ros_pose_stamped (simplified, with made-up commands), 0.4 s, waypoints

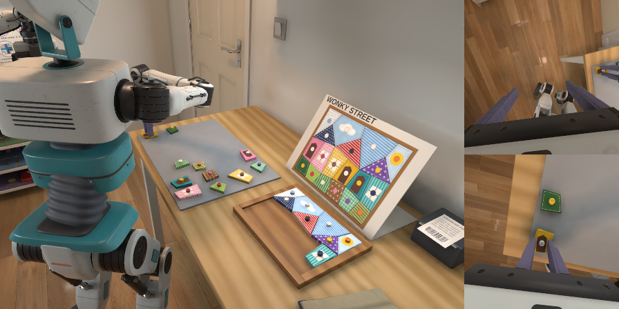R 471 -27 811, 0 0 -100, -75 -66 0, 30. L 332 280 1045, 0 0 -100, 50 -87 0, 128. Base. Camera -713 -571 1451, 85 13 -52, 15 -99 0
right_pose: {position: {x: 0.4713, y: -0.0274, z: 0.8113}, orientation: {x: -0.910, y: 0.415, z: 0.000, w: 0.001}}
right_gripper: {position: 0.0296}
left_pose: {position: {x: 0.3318, y: 0.2796, z: 1.0450}, orientation: {x: -0.966, y: -0.260, z: -0.002, w: 0.001}}
left_gripper: {position: 0.1280}
base: {forward: 0.0000, left: 0.0000, turn_left: 0.000}

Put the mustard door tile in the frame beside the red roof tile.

right_pose: {position: {x: 0.4714, y: -0.0284, z: 0.8133}, orientation: {x: -0.910, y: 0.415, z: 0.001, w: 0.001}}
right_gripper: {position: 0.0000}
left_pose: {position: {x: 0.3318, y: 0.2796, z: 1.0451}, orientation: {x: -0.966, y: -0.260, z: -0.002, w: 0.001}}
